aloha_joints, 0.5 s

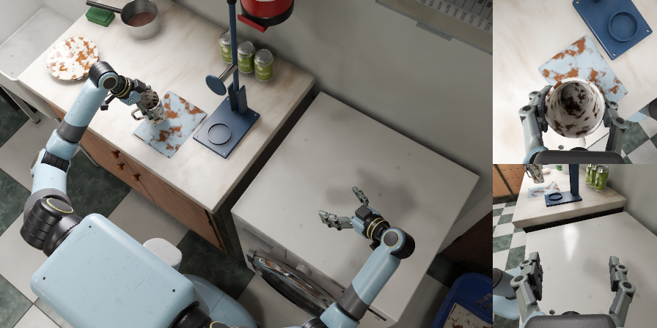R joints 31 30 83 86 -92 -65, 554 -254 139, 23 83 -50, 96 -27 0, 104. L joints 26 47 103 62 -101 -23, 502 409 144, 31 -24 -92, -61 -79 0, 77. Torso joints 454. Camera 67 -386 1432, 31 30 -90, 58 -81 -7
[0.446, 0.819, 1.790, 1.089, -1.754, -0.399, 0.75, 0.535, 0.517, 1.443, 1.501, -1.600, -1.135, 1.00, 0.454]

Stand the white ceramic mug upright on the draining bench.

[0.380, 1.027, 1.545, 1.226, -1.549, -0.534, 0.65, 0.534, 0.518, 1.444, 1.501, -1.600, -1.135, 1.00, 0.454]
